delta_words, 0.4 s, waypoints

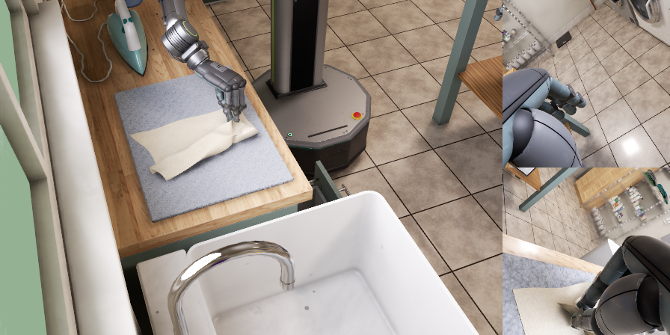R -77 982 1097, 8 92 -39, 93 -21 -30, 0, tips 18 46 150, 19 64 150, 8 52 84, -12 48 75, -25 47 68. L 705 873 1314, 0 100 0, -34 0 94, 114, tips 18 13 147, 25 -124 148, 5 -124 149, -15 -125 145, -33 -123 122. Camera 1879, -2 73 68, 100 3 0

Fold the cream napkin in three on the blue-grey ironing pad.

R right 8 up 11 near 8 tipaway 1 cw 7 tipleft 1t501517495i502488496m500500493r500501495l500501496 L right 0 tipaway 0
